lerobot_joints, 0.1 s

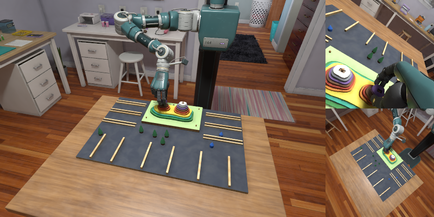R joints 95 69 -112 129 44 -61 81, 477 -199 98, 1 7 -100, 100 -8 0, 22, tips 17 29 124, 24 65 125, 7 67 126, -10 42 60, -21 40 54. Torso joints 617. Camera 1282 -30 667, -78 -17 -60, -21 98 0
{"j1.pos": 95.4, "j2.pos": 68.8, "j3.pos": -111.6, "j4.pos": 128.8, "j5.pos": 44.0, "j6.pos": -61.1, "j7.pos": 80.5, "grip.pos": 23, "thumb_x.pos": 16.6, "thumb_y.pos": 29.3, "thumb_z.pos": 124.4, "index_x.pos": 23.9, "index_y.pos": 65.3, "index_z.pos": 125.3, "middle_x.pos": 6.5, "middle_y.pos": 67.0, "middle_z.pos": 125.6, "ring_x.pos": -9.9, "ring_y.pos": 42.1, "ring_z.pos": 59.6, "little_x.pos": -21.2, "little_y.pos": 40.3, "little_z.pos": 54.0, "t1.pos": 617.1}

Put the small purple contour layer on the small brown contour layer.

{"j1.pos": 94.8, "j2.pos": 68.6, "j3.pos": -111.8, "j4.pos": 128.5, "j5.pos": 43.1, "j6.pos": -60.7, "j7.pos": 80.9, "grip.pos": 7, "thumb_x.pos": 16.9, "thumb_y.pos": 33.3, "thumb_z.pos": 123.6, "index_x.pos": 23.6, "index_y.pos": 63.5, "index_z.pos": 124.8, "middle_x.pos": 6.5, "middle_y.pos": 64.0, "middle_z.pos": 124.6, "ring_x.pos": -9.9, "ring_y.pos": 42.1, "ring_z.pos": 59.5, "little_x.pos": -20.9, "little_y.pos": 40.3, "little_z.pos": 54.2, "t1.pos": 617.1}
